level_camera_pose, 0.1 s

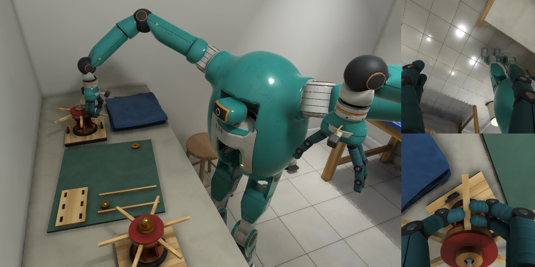R -446 674 1096, 0 100 0, -17 0 -99, 5, tips 0 -13 129, 12 9 130, -12 9 130. L 317 426 493, 0 100 0, -74 0 67, 126, tips 0 75 145, 12 -74 147, -12 -74 147. Base. Camera 792, 2 57 82, 100 -4 0
R388669524500600500483500401005t500500500i500500500m500500500 L579606373500600500426500567126t500500500i500500500m500500500 B500500500

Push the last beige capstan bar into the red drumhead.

R388669524500600500483500401009t500497500i500503500m500503500
